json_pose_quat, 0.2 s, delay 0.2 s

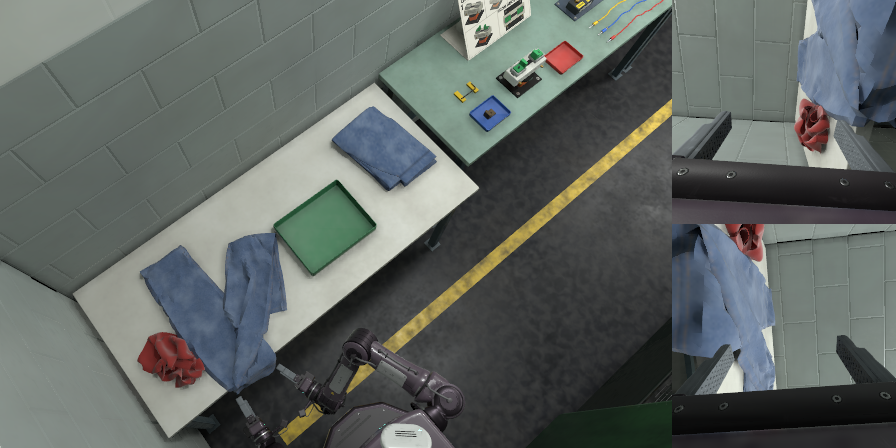R 506 92 124, 95 30 -4, 3 1 100, 110. L 508 268 126, 99 -10 -3, -3 1 -100, 110. Base. Camera 211 113 2206, 27 -24 -93, -64 -77 1
{"right": {"position": [0.506, 0.092, 0.124], "rotation": [0.411, 0.425, 0.581, 0.559], "gripper": 0.110}, "left": {"position": [0.508, 0.268, 0.126], "rotation": [0.469, -0.480, 0.535, -0.513], "gripper": 0.110}, "base": [0.000, 0.000, 0.000]}

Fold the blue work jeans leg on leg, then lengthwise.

{"right": {"position": [0.506, 0.092, 0.118]}, "left": {"position": [0.508, 0.268, 0.120], "rotation": [0.469, -0.481, 0.535, -0.513]}}
